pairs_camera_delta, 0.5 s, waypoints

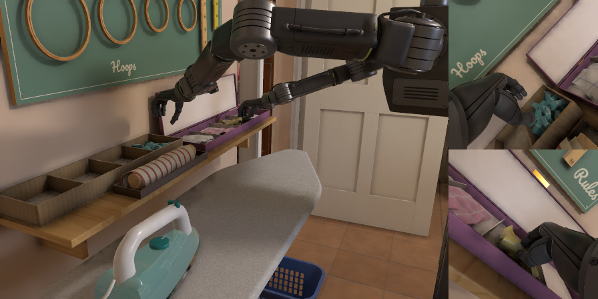R 77 -123 1587, -40 80 45, -81 -54 23, 0, tips 14 39 102, 17 51 105, 4 50 105, -11 46 103, -23 48 92. L -171 -99 1174, -28 81 51, 71 53 -46, 34, tips 12 -16 104, 17 -62 105, 3 -63 105, -11 -63 102, -23 -65 92. Base. Camera 1366, 0 -95 -30

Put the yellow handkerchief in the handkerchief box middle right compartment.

R: position x=-1 y=+0 z=+3 rotation rx=-1.1 ry=+0.8 rz=-2.3 thumb thumb_x=+1 thumb_y=+12 thumb_z=-5 index index_x=+0 index_y=-11 index_z=-4 middle middle_x=+0 middle_y=-4 middle_z=-2 ring ring_x=+0 ring_y=+0 ring_z=+0 | L: position x=+0 y=+0 z=-1 rotation rx=+0.2 ry=+0.2 rz=-0.1 grip=-1 thumb thumb_x=+0 thumb_y=+0 thumb_z=+0 index index_x=+0 index_y=+0 index_z=+0 middle middle_x=+0 middle_y=+0 middle_z=+0 ring ring_x=+0 ring_y=-1 ring_z=+0 little little_x=+0 little_y=+0 little_z=+0 | base forward=+0 left=+0 turn_left=+0.0
